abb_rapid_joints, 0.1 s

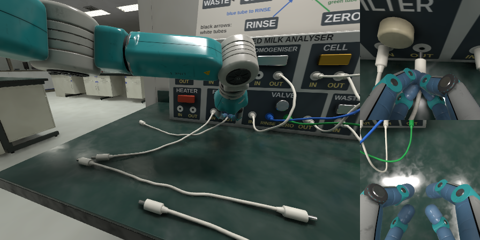R joints 80 102 -58 130 -95 70 9, 448 -368 230, 57 0 -82, -57 -71 -40, 22, tips 0 -18 123, 18 0 123, 0 18 123, -18 0 123. L joints 81 23 -73 80 -148 76 37, 636 34 62, 74 3 -67, 50 -69 52, 0, tips 0 3 122, 6 0 124, 0 -9 123, -10 0 122. Torso joints 341. Base. Head 19 19. Camera 166 30 193, 89 31 -33, 32 -95 0
T_ROB_R: MoveAbsJ [79.9,101.7,-57.7,130.3,-95.2,69.8,8.8], vmax, fine, tool0;
T_ROB_R: g_MoveTo 22.1;
T_ROB_R: Set_thumb [0.0,-17.8,123.1];
T_ROB_R: Set_index [18.0,0.0,122.8];
T_ROB_R: Set_middle [0.0,17.8,123.0];
T_ROB_R: Set_ring [-17.9,0.0,123.1];
T_ROB_L: MoveAbsJ [80.7,22.7,-73.3,80.0,-148.4,76.0,37.2], vmax, fine, tool0;
T_ROB_L: g_MoveTo 0.0;
T_ROB_L: Set_thumb [0.0,2.6,122.0];
T_ROB_L: Set_index [6.0,0.0,124.0];
T_ROB_L: Set_middle [0.0,-9.3,122.5];
T_ROB_L: Set_ring [-9.7,0.0,122.3];
Set_torso [341.1];
Set_base [0.0,0.0,0.0];
Set_head [19.0,18.9];

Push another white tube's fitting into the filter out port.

T_ROB_R: g_MoveTo 22.6;
T_ROB_R: Set_index [18.1,0.0,122.8];
T_ROB_R: Set_middle [0.0,17.7,123.0];
T_ROB_R: Set_ring [-17.6,0.0,123.0];
T_ROB_L: MoveAbsJ [80.9,22.1,-73.3,78.9,-148.3,75.6,36.9], vmax, fine, tool0;
T_ROB_L: Set_thumb [0.0,-18.4,105.9];
T_ROB_L: Set_index [-27.0,0.0,95.0];
T_ROB_L: Set_middle [0.0,19.9,99.1];
T_ROB_L: Set_ring [19.0,0.0,98.5];
